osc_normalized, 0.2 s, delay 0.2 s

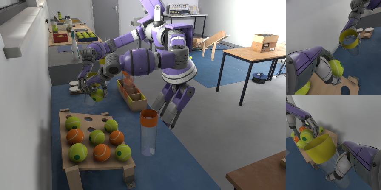R 563 134 171, -31 44 -84, 88 47 -8, 67, tips 15 6 124, 24 88 125, 7 88 125, -10 43 56. L 561 302 213, -4 -16 -99, -77 63 -7, 57, tips 15 -10 124, 24 -81 125, 6 -82 125, -10 -43 56. Base. Camera 699 1194 668, -35 -81 -46, -92 39 0

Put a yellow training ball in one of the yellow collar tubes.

[0.140, -0.058, 0.029, -0.154, -0.087, -0.135, -0.09, 0.000, -0.006, 0.003, 0.001, 0.005, 0.006, -0.001, 0.008, 0.005, 0.000, 0.000, 0.000, 0.057, -0.068, 0.083, -0.076, 0.036, 0.200, 0.13, 0.000, 0.000, 0.000, 0.000, 0.000, 0.000, 0.000, 0.000, 0.000, 0.000, 0.000, 0.000, 0.000, 0.000, 0.000]
